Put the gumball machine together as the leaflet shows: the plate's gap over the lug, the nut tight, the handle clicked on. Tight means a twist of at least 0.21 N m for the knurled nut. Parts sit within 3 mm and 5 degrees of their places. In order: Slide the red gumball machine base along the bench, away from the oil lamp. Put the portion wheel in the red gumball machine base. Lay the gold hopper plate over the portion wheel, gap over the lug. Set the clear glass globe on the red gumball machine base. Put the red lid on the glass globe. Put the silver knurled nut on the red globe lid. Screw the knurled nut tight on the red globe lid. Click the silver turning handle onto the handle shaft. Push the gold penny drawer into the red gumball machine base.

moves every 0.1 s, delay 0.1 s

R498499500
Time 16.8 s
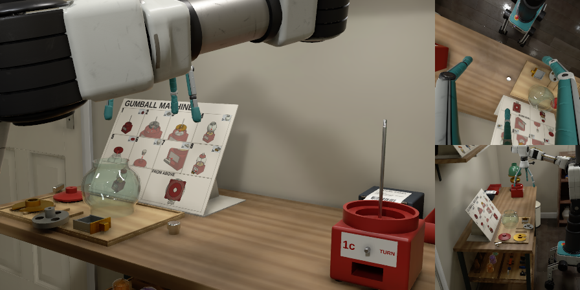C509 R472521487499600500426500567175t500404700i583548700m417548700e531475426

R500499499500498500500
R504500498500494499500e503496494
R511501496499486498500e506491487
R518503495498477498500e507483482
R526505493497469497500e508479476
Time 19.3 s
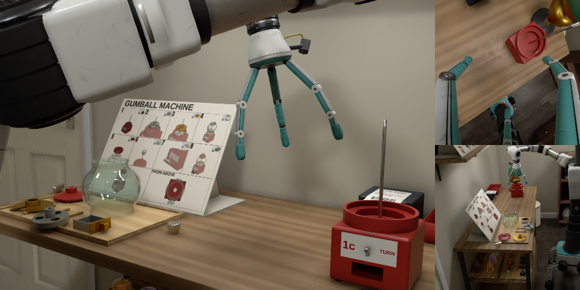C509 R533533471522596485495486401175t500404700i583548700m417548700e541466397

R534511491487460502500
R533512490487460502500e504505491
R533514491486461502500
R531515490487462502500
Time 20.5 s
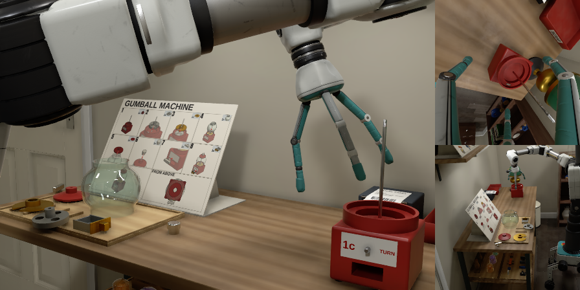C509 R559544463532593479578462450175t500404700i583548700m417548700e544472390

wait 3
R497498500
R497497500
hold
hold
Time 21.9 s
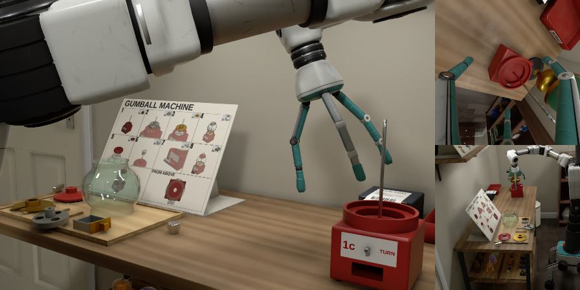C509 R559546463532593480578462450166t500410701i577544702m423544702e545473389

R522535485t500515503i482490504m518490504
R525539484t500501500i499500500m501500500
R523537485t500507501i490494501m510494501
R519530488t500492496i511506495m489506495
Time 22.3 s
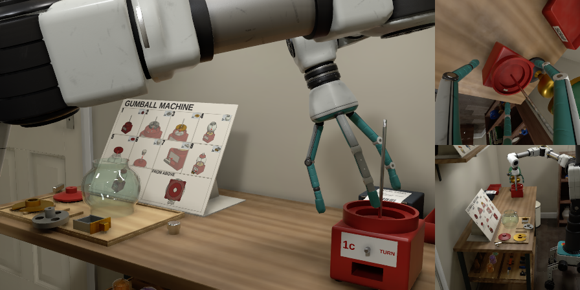C509 R565555459531593479578462450143t500419703i566538704m434538704e546477386

R511519492t500502498i502501497m498501497
R505510496t500505498i500500497m500500497
Rt500510500i493496499m507496499
R499501500t500511499i491495499m509495499
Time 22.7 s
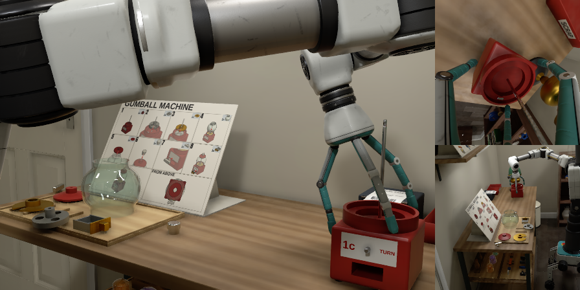C509 R571564456532593479578462450152t500418700i571541700m429541700e548481383

Rt500511500i491495500m509495500
Rt500498500i490494500m510494500
Ri490494500m510494500
Ri490494500m510494500
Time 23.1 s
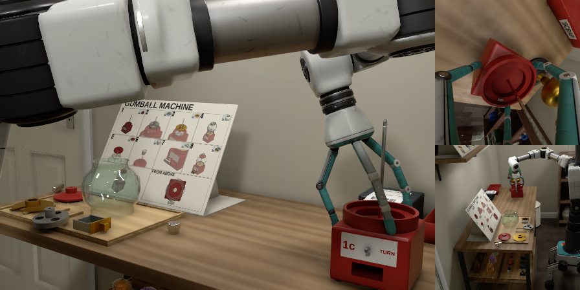C509 R570564456532593480578462450128t500424699i558534700m442534700e548482383

Rt500510501
Rt500526501i473486500m526486500
Rt500540499i455475494m545475494
Rt500542499i450471492m550471492
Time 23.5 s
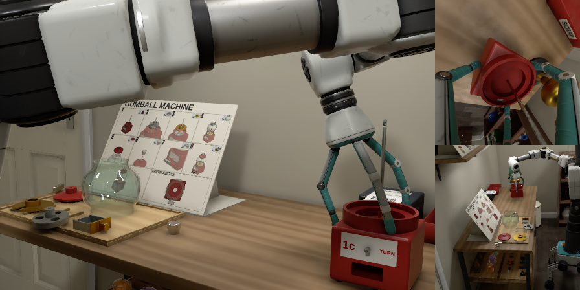C509 R571564456532593480578462450123t500426700i556533700m443533700e548482383

R499498499500499499500t500540499m550470492
R499498499500497499500
R498498499500493499500m550471492
R498498499500489499500e500496494
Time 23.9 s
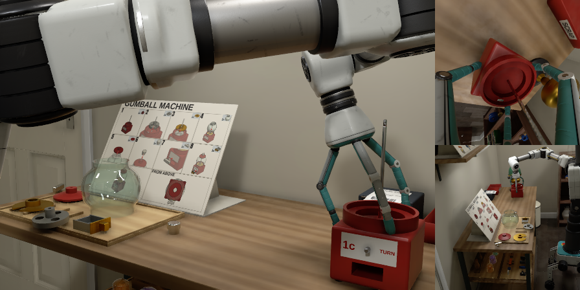C509 R571564456531593481579463451122t500427699i555533700m443532699e548482382

R498498498499484499500
R498499498499479499500i454468492m553476492
R497499498499475498500i456466491m554479492
R497499498500472498500m555481492
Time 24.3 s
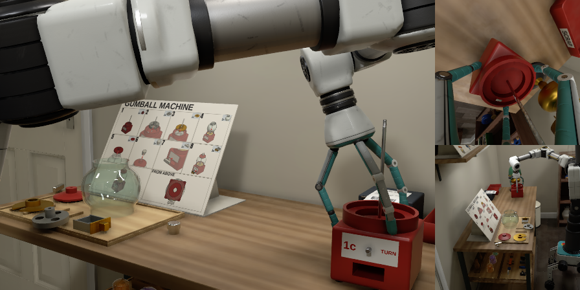C509 R571564456533593484584464460122t500427699i552536700m441529699e548481380

R494499500500472498500i459463491m555482492
R489498503500472498500m555483492
R481498508501474499500i459462491m556483492
R472497515501478500500
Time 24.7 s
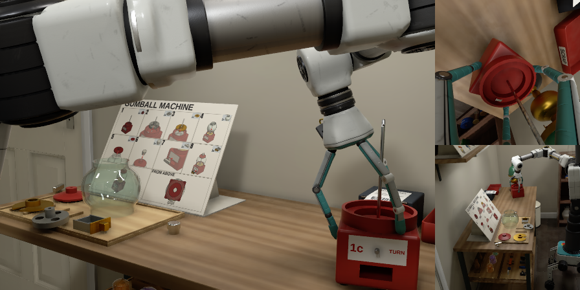C509 R570564457535593493592464482121t500428699i553536700m442530699e548481374

R465497521501483501500t499537499i458461492
R460497526501487502500t499533499i455461492m550474492
R456498530501489503500
R453499532501490504500t500531499i451467493m548462493
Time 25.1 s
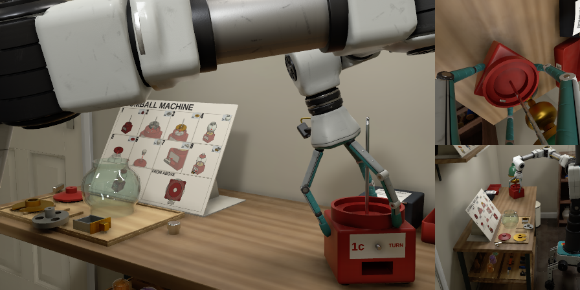C509 R564564462535594501594465498121t500437699i557538699m445542699e548481375

R452500532501491505500e498500523
R453500531501492505500e497499524
R454500530502493504500
R454500529502493503500
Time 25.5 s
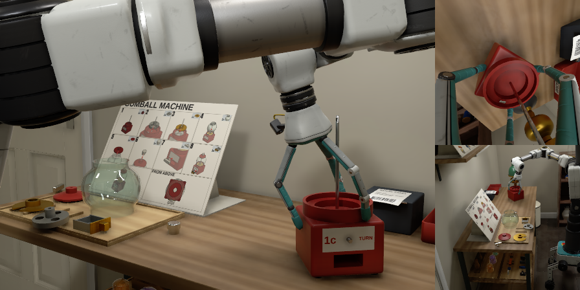C509 R552564471531595504595469506120t500439700i554540699m442542699e547480384

R454501529501493502500
R457500527501494501500
R462500524502495500500
R468500521502496500500
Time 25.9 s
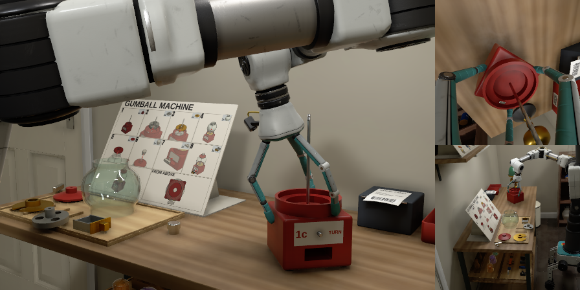C509 R540564479528596506595471513120t500439700i552540700m440542699e546479393

R477500515502497500500
R485499510
hold
hold
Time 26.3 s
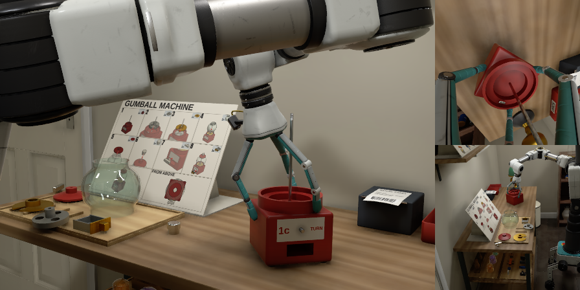C509 R533564484527596507595472517120t500439700i552540700m440542699e544480398

Rt500522499i466474496m540472497
R491498504t500507500i488491500m514490501
Rt500499500i501500500m499500500
Rt500498500i502500500m499500500
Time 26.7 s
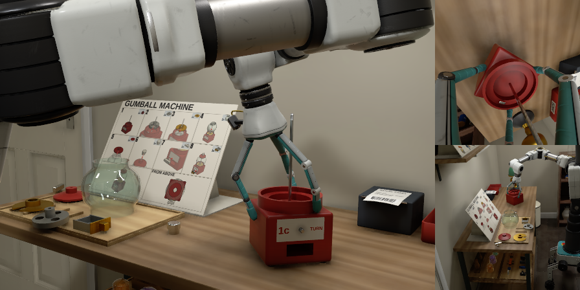C509 R533564485527596508595472517122t500439700i551541700m438543698e544480398

R490493502t500497500i503500500m501499501
R489488501t500497500i503501500m503497501
R484477500t500493500i506502500m501497502
R480466499t500485500i512502500m497496502
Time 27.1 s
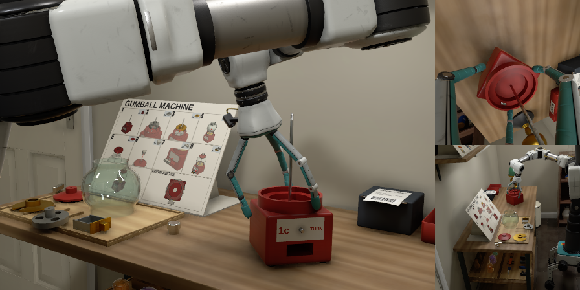C509 R531563485527596509594472517132t500436700i555541700m430549697e544479398

R478454499t500481500i517503500m493496503
R480446498t500481500i518504500m487500502e493474500
R484445497t500483499i517506499m490503500e492472499
R486449497t500488500
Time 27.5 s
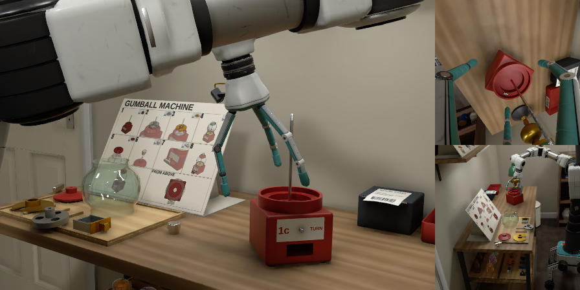C509 R524547485528596509594471517172t500410700i578546700m416547700e542471399

R488460498i506502500
R490471499
R494483499
hold
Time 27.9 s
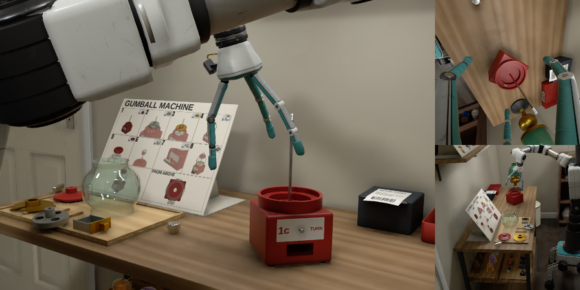C509 R521536484527596509594471516175t500404700i584549700m416548700e540465399

hold
R498499500
hold
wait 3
B499505500
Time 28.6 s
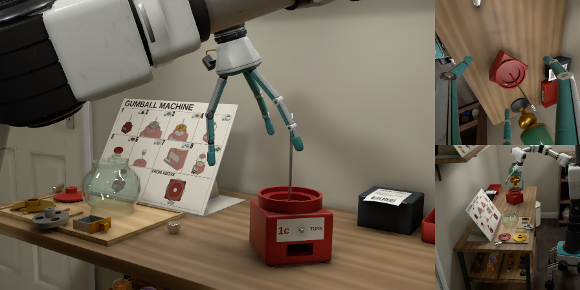C509 R521535484527596509594471516175t500404700i584549700m416548700e540465399

B498515500
B497527500
B496538500
B494548501
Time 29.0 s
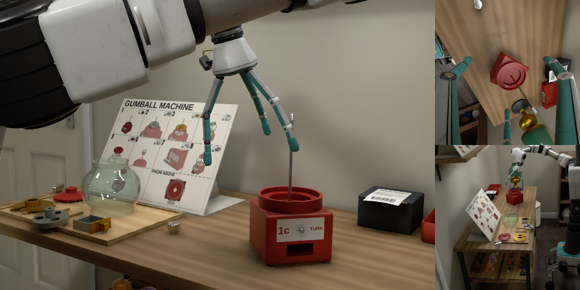C509 R518535486527596509595472516175t500404700i584549700m416548700e536465402

B493556501
B492562501
B492566500
B492569500
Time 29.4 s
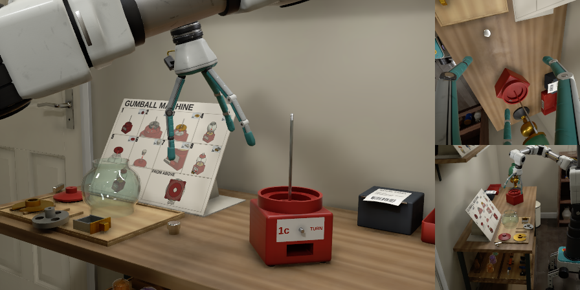C509 R495535503528596509594471517175t500404700i584549700m416548700e511465420

B492570501
B491569501
B491567501
B492563501
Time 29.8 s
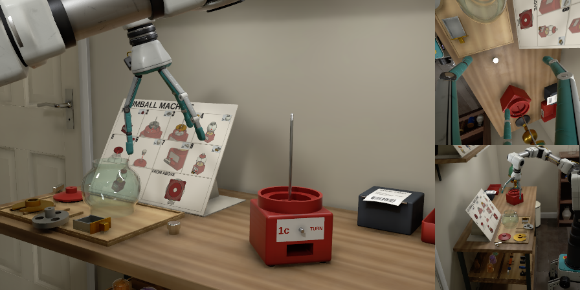C509 R472535519528596509594471517175t500404700i584549700m416548700e489465436

B494557501
B494549500
B495540500
B496529501
